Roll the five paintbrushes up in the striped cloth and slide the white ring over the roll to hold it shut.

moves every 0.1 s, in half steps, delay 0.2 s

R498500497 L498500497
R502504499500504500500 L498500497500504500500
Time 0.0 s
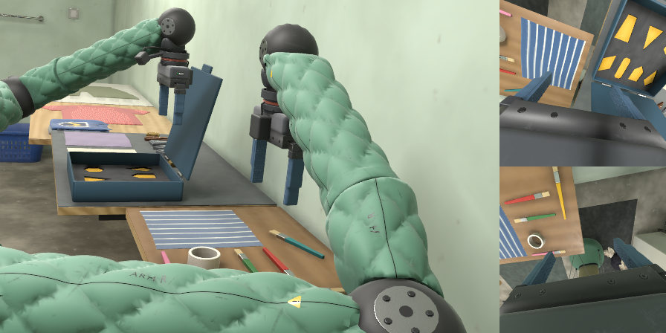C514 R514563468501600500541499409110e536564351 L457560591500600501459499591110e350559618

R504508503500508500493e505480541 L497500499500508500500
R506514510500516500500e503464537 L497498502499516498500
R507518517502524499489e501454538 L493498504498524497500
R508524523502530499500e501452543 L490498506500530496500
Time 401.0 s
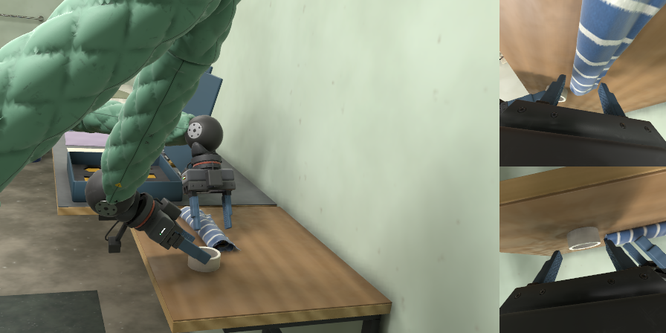C514 R486610511574558534458500591082e488478424 L490611545521587455591499541062e367564618

R514514504e533548525 L503516489
R509512500e527544524 L502510492
R503506498e509528529 L501504493
hold
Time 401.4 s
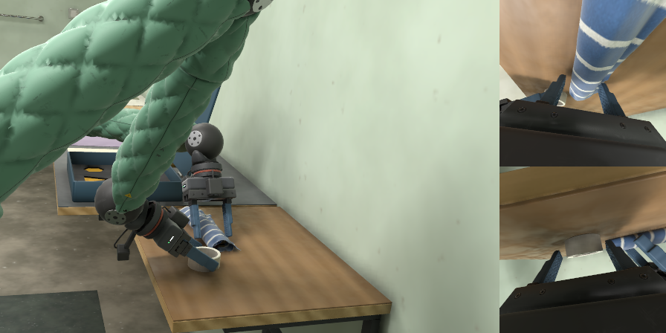C514 R490614512574558534458500591082e494484424 L491615543521587455591499541062e368565617

R499500498
hold
hold
hold
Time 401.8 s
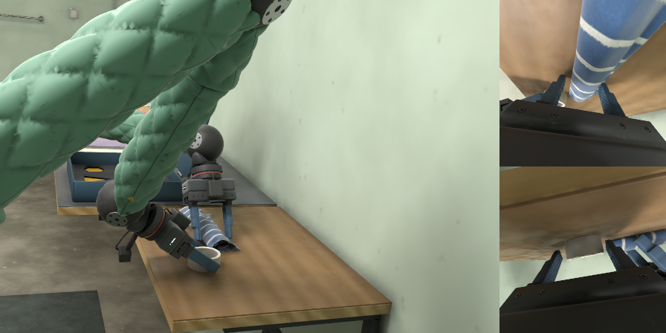C514 R490614512574558534458500591082e497486424 L491615542521587455591499540062e368565617

hold
hold
hold
hold
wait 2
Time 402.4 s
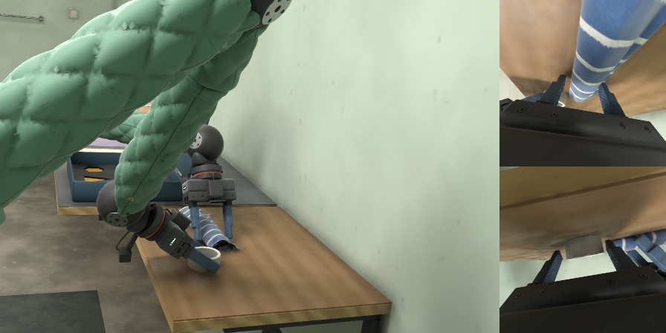C514 R491614512574558534458500591082e497486424 L491615543521587455591499541062e368565617

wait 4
R499502498500500500497
R500502500500500500506
R498504501
R497504499500500500496
R497504499
R498504501502500499496
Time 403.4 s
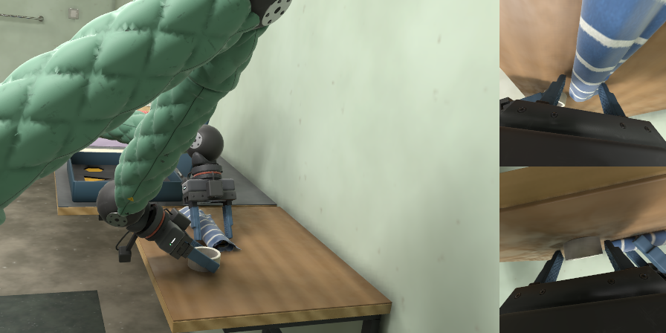C514 R490615513574559534458500591074e497487424 L491615542521587455591499541062e368565617

hold
hold
hold
R500500496500500500495
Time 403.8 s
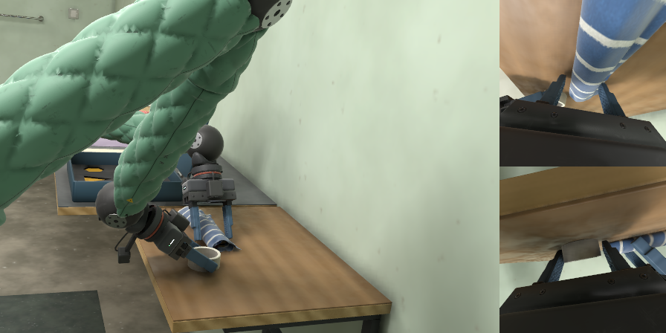C514 R490615514574558534458500591070e497487425 L491615543521587455591499541062e368565617

hold
R501502497500500500495
R501502497
hold
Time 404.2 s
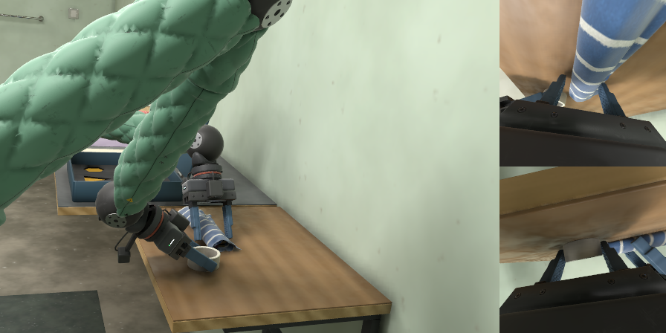C514 R490615514574558534458500591063e497487425 L491615542521587455591499541062e368565617

hold
R501502497500500500495
L501500497500500500497
L501500497500500500509
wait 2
L498500497500500500497
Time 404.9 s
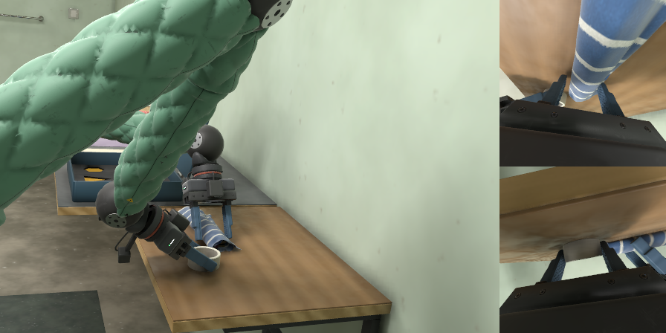C514 R490615514574558534458500591063e497487425 L491615543521587455591499541059e369565617

hold
hold
L500500496500500500509
L500500496500500500497
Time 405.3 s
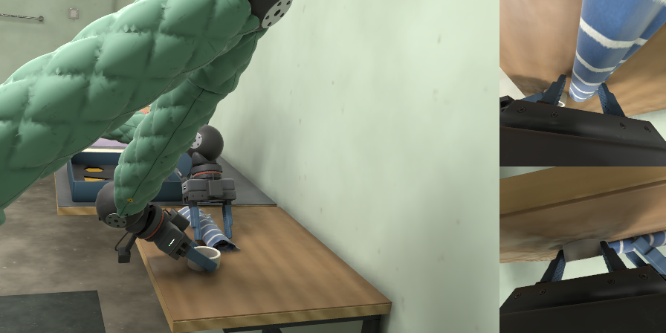C514 R490615514574558534458500591063e497487425 L491615543521587455591499541061e368565617

hold
hold
hold
L499502498500500500497
